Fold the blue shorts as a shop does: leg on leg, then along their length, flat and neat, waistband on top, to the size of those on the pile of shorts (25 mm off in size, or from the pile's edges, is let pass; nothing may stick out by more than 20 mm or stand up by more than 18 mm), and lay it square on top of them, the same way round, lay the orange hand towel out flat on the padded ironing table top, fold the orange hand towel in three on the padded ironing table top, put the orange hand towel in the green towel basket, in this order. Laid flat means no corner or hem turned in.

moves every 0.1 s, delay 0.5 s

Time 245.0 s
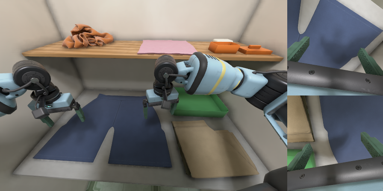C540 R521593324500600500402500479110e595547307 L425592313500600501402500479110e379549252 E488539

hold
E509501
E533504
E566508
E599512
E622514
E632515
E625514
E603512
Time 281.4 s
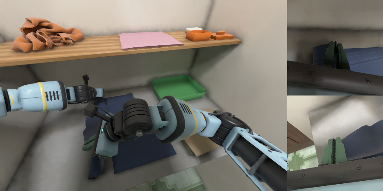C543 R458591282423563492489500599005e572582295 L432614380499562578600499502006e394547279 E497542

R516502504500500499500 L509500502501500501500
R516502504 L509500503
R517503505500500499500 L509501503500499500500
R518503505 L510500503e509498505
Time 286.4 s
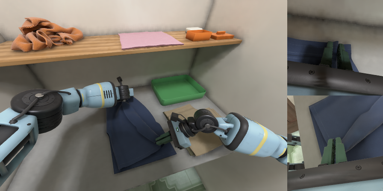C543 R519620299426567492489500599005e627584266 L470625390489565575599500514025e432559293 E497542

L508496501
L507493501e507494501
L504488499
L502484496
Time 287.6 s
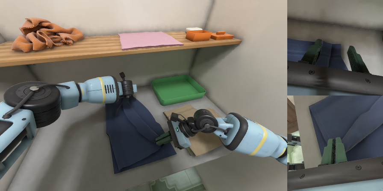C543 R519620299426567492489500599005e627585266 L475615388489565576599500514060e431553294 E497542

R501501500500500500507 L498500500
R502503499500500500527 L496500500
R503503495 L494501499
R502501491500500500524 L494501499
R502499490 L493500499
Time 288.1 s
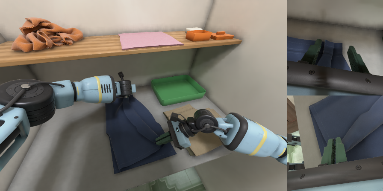C543 R519620299426567492489500599005e627585266 L474615386489565576599500514060e430552293 E497542

R503498491500500500506 L494500499
R503494495500501499500 L493501499500501500500
R504490500500502498500 L493501499
R504487503500503497500 L492500499
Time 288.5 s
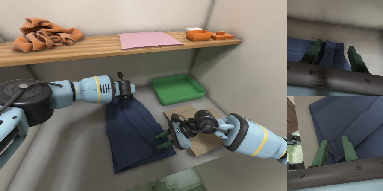C543 R520621297426567492489500599039e628584264 L472615386489565576599500514060e428552293 E497542

R503487503500504497505 L492500499500500500497
R502486504501504497500e502490505 L491501499
R502487504500504497503e501490506 L491501499499501500500
R501488505500505497500 L491501499e493495498
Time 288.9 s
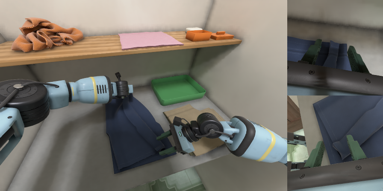C543 R521619294427567493490500600052e630583263 L469615386490565576599500514060e425551292 E497542

R501492505500506496503 L490501498
R499496506500506495500 L491501498
R497499507499507495505 L490501498
R494501510498509494500 L489501499500501500500
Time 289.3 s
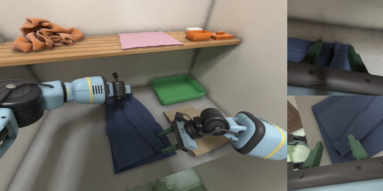C543 R522613296429571498496500600060e630579265 L466615385490565576599500513057e421551292 E497542

R492502513499511493504 L490501499
R489502516499512493500 L490501498
R486501518498513493505 L489501498499500500497
R484502519497514492500 L490501499499501500500
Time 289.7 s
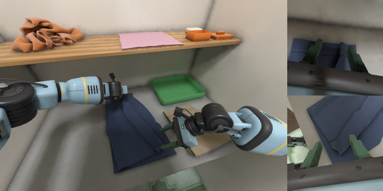C543 R522610298434575504505500600068e629578268 L462616384491565575599500513057e418550291 E497542

R482503521497514491504 L490501499
R481502522497514492500 L489501498
R481502522497514492505 L490501498
R481502522497514492500 L490501499500501500500
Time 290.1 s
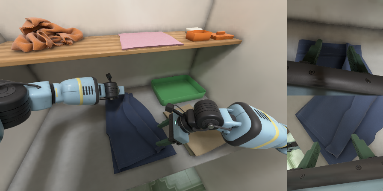C543 R518611305443582512522501597077e620579276 L457616384491565575599500512055e414550289 E497542

R481502522497513493504 L490501499
R483503521497512494500 L490501498e494496498
R484503519497511495500 L491501498
R485503518498510495500 L491500499499500500500
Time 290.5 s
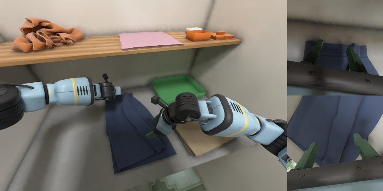C543 R510612314457589519543502590086e604579287 L453616383492566575599500511054e410550288 E497542

R486504518498509496503 L491500499499501500500
R487506517498507497500 L491501499
R488507516498506497500 L492501498500500500497
R488508515498506498500 L493501498500500500500
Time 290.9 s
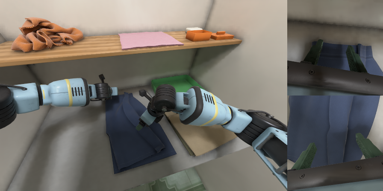C543 R502613323471593521560501580090e589578294 L448617382493566575600500510054e407548287 E497542

R489509515498505498500 L492501499
R489510514498505498500 L492501499
R490510513498504499503 L493501499500501500500
R491509512498504499500 L494500499
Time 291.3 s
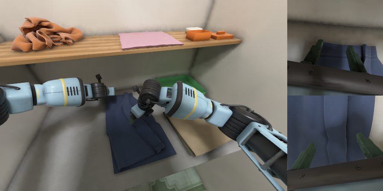C543 R496615331479596521570500572093e578576297 L444617382493566574600500509054e404548285 E497542

R492508512499504499500 L494500499
R492508511499504499500 L494500499
R493507509499503499500 L495501500499500500500
R496504505500502499500
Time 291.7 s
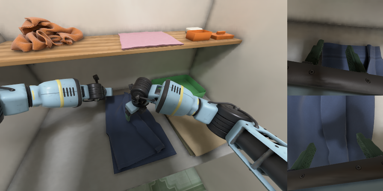C543 R491619337484597518575500566095e569576297 L441617381493566574600500509051e402548284 E497542

L500500500
R500500500500500500500
hold
hold
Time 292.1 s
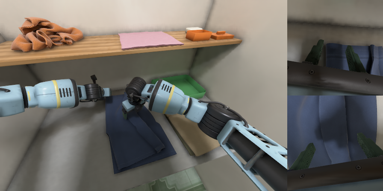C543 R487623342486598517579501561096e562575297 L438617380494567574600500508051e400548283 E497542

hold
R500502500
R500504500
R500505500
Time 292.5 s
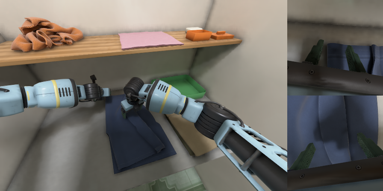C543 R487624343487598517580500561096e561575297 L438617380494567574600500508051e400548283 E497542

R500505500
R500505500
R500505500
R500505500
R500505500
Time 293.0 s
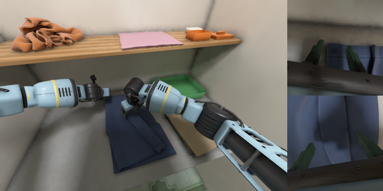C543 R487625343487598517579500561096e561576297 L438617380494567574600500508051e400548283 E497542

R500505500
R500505500
R500504500
hold
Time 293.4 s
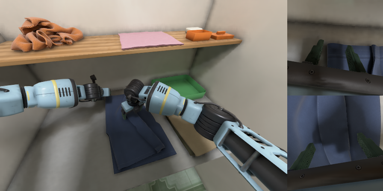C543 R487627343487598517579500561096e561577297 L438617380494567574600500508051e400548283 E497542

R500501500
R500502500
R500502500
R500502500
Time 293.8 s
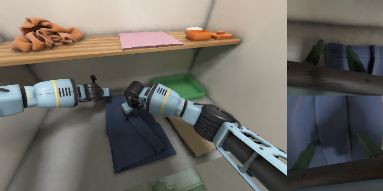C543 R487629343487598517579500561096e561578296 L438617380494567574600500508051e400548283 E497542

R500502500
R500502500
hold
R500502500
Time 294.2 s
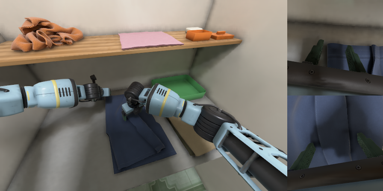C543 R487630343487598517579500561096e561578296 L438617380494567574600500508051e400548283 E497542

R500502500
R500502500
R500502500
R500502500
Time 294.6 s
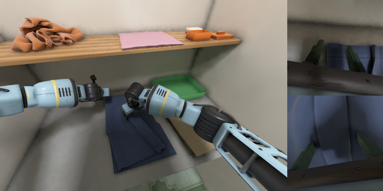C543 R487631343487598517579500561096e561578296 L438617380494567574600500508051e400548283 E497542

R500502500
hold
R500502500
hold
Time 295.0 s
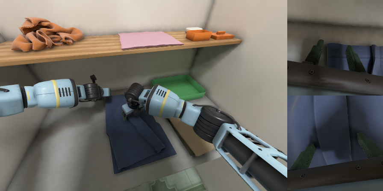C543 R487632343487598517579500561096e560579296 L438617380494567574600500508051e400548283 E497542

R500502500
R500500500
hold
hold
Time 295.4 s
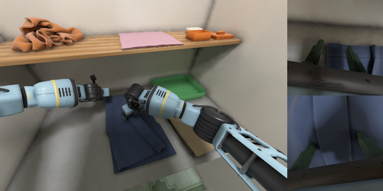C543 R487632343487598517579500561096e560579296 L438617380494567574600500508051e400548283 E497542

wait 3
R500499500
R501498501500500500496
R503499503
R506500504
R507500505
R507500506500500500495
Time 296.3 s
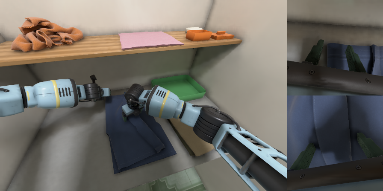C543 R487632343487598517579500561096e560579296 L438617380494567574600500508051e400548283 E497542

R508500506
R508500506500500500497
R507500506
R507500505500500500496
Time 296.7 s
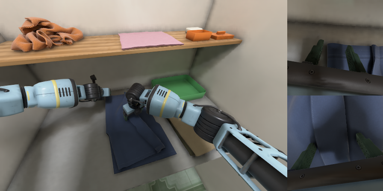C543 R488632344487598516580500561092e562579296 L438617380494567574600500508051e400548283 E497542

R507500505
R507500506500500500497
R508500506
R508500506500500500497
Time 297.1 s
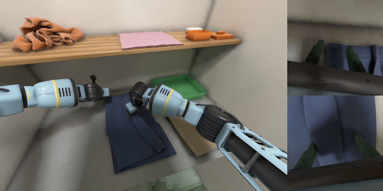C543 R492632347487598516579500561084e563578296 L438617380494567574600500508051e400548283 E497542

R507500506
R507500505500500500496
R507500505
R508500506501500500497
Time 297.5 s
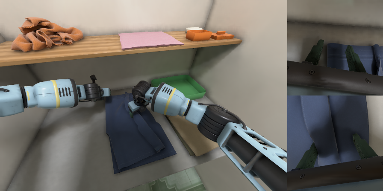C543 R495632349487598516579501561077e565578297 L438617380494567574600500508051e400548283 E497542

R508500506
R507500505500500500497
R507500505
R507500506500500500497
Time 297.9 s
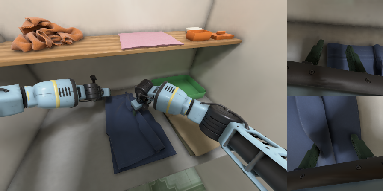C543 R498632352487598516579501561070e567578297 L438617380494567574600500508051e400548283 E497542

R507499506
R507499505500500500497
R508499505
R508499506500500500497
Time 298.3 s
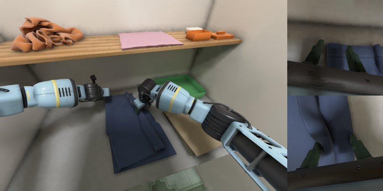C543 R501632354487598517579500561064e568577297 L438617380494567574600500508051e400548283 E497542

R507499506
R507499505500500500497
R507498505
R507498505
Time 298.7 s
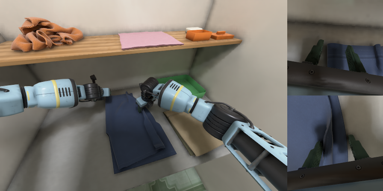C543 R504632357487598517579500561058e570577297 L438617380494567574600500508051e400548283 E497542

R506496504
R504492503
R502488502
R501486501
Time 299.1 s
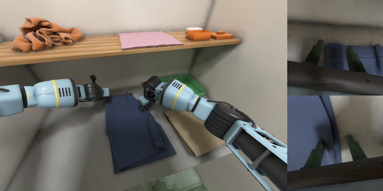C543 R508631359487598517579500561052e571576297 L438617380494567574600500508051e400548283 E497542

R501491501
hold
hold
hold
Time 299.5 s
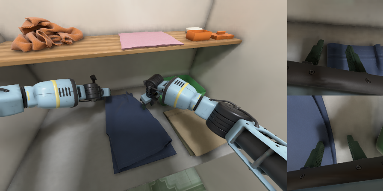C543 R510628361487598517579501561052e572574298 L438617380494567574600500508051e400548283 E497542

hold
R501498496500498499500 L504501502
R502497493500496499500 L509502503500499500500
R503497492500494500500 L512503504
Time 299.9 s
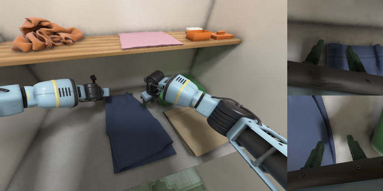C543 R510625361487598517579500561052e572573298 L438617380494567574600500508051e400548283 E497542

R503497491500494500500 L512503505500499500500
R503496490500494500500 L512503505
R504496489499493500500 L512503505500499500500
R504496489499492500500 L513504505
R504496488500492500500 L514504505500499500500
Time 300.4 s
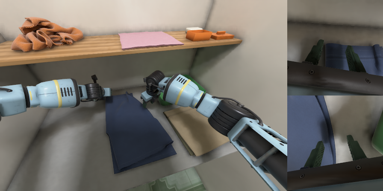C543 R511624359487598516577500564052e575573298 L441618381493567574600500509051e403549285 E497542

R503496487500492500500 L514504505500498500500
R504496487500492500500 L514504505
R504496487500491500500 L514505505500499500500
R504496486499491500500 L515505505500499500500e518503506
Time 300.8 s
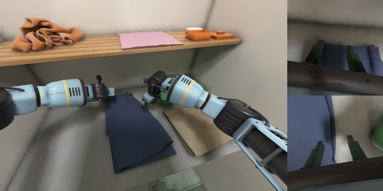C543 R512623355485598514570500572052e580573297 L446619384492567574599500510051e409551287 E497542

R504496485499490500500 L515505505501499500500
R505496485500490500500 L515504505501499500500
R505497484500490500500 L514506505500499500500
R505498484500490500497 L514506505500499500500
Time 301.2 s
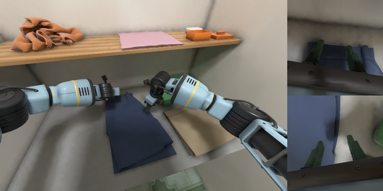C543 R514621349484598513560500580052e585574296 L452621386491567573599500512051e415554290 E497542

R505498484500490500500 L514507504
R505499483499490500500 L514507504
R505500482499489500500 L514508503
R506500483500489500500 L513507503
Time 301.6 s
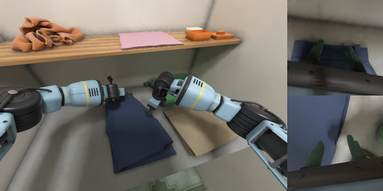C543 R516619342482598510548500588052e591573295 L459623388490567574599500514051e423556292 E497542

R506500483500490500500 L512505503
R505500483499490500500 L511504503
R505500483499490500500 L511502503
R505500483500490500500 L510500503
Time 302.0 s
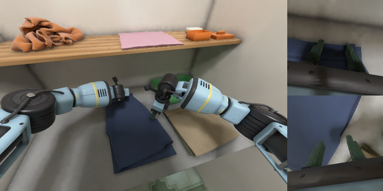C543 R518618335480598507533500594049e596574293 L465627390489567573599500514051e430560293 E497542

R505501483500490500500 L510500503
R506501483500490500500 L509501502
R506501483500490500500 L509501502
R505501484499491500500 L508500502
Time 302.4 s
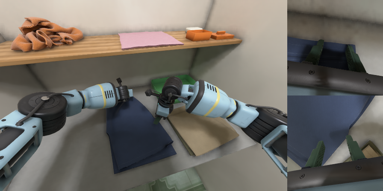C543 R521618327480598503518500598049e601574291 L470629392489567573599500515051e436562293 E497542

R505501484499491500500 L507500502
R505501484500491500500 L507500503
R505501485500491500500 L507500503500500500497
R505501486500492500500 L507500502500500500496
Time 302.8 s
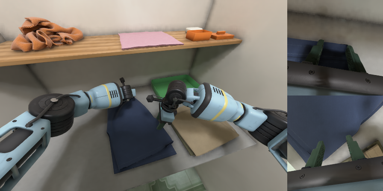C543 R523619320479598501502500600049e605575289 L474629393489567573599500514051e441564293 E497542

R504501486500492500500 L506500501
R504502486500492500500 L506500501500500500503
R504502488499493500500 L505500502
R504502488499494500500 L505500502
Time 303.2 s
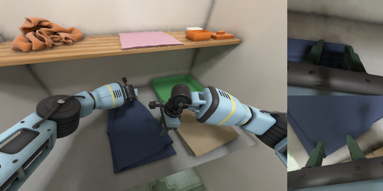C543 R526619313479598498488500599049e608575287 L477629394489567573599500514049e445565292 E497542

R503502488500494500500 L505500501
R503502489500494500500 L505500501
R503502491500494499500 L504500502
R503502492500495499500 L504500501
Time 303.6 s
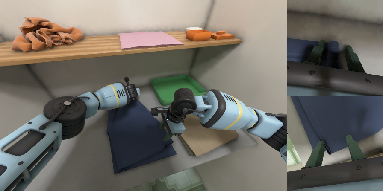C543 R528620307480598495476500597049e611575285 L480629395489567573599500515050e449566292 E497542

R502501495500497500500
hold
hold
hold
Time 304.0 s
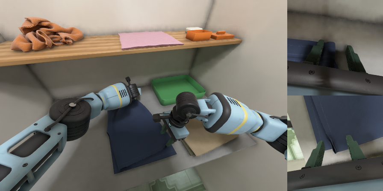C543 R529621302480598493467500595049e613576283 L482629395489567573599500515050e452567291 E497542

R502503501500500499497 L502500501
R505507502500499499494 L503500501
R507510503501499498500 L505501501
R508510503501499497489 L505501502
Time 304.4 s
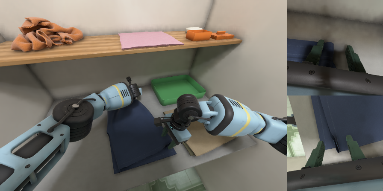C543 R530621300481598493464500593049e613576283 L483629395489567573599500515050e453567291 E497542

R508511502501499497500 L505500501
R507511502501499498487 L504500501
R505510502501499498500 L504500501
R503509502 L503501501501501500500
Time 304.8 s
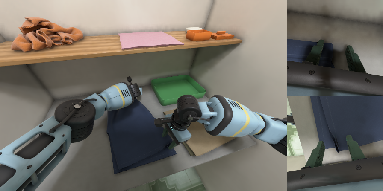C543 R532624301483598493463500593049e614576282 L484629396489567573599500515050e455568291 E497542

R501508501 L503502501
R501507500501500500497 L501502501500500500500
R501506500 L502502500
R500505500 L501503500
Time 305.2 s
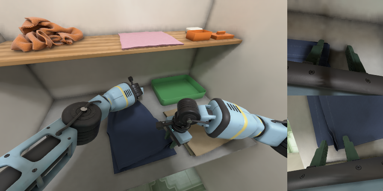C543 R535628302487599494461500592036e615577281 L486629396489567573599500515050e460569290 E497542

hold
hold
hold
R501500500500500500492
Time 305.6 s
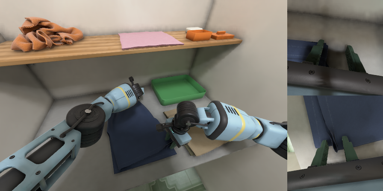C543 R535631302487599495461500592033e615579281 L486630397489567574599500514050e462570289 E497542

hold
hold
hold
R500500500499500500492
hold
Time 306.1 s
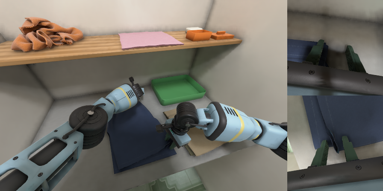C543 R535632302487599495461500592033e615579281 L486630397489567574599500514050e463571288 E497542

hold
hold
hold
hold
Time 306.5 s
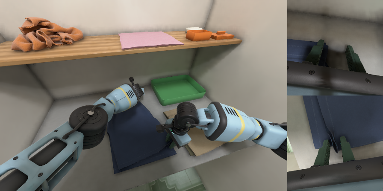C543 R535632302487599495461500592018e615579281 L486630397489567574599500514050e463571288 E497542

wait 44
R500500501500500500492
hold
hold
hold
R500500500500500500495
hold
hold
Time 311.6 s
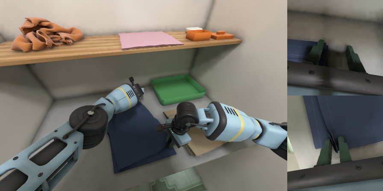C543 R535632302487599494461500592007e615579281 L487630397489567574599500514050e463571288 E497542

hold
hold
hold
hold
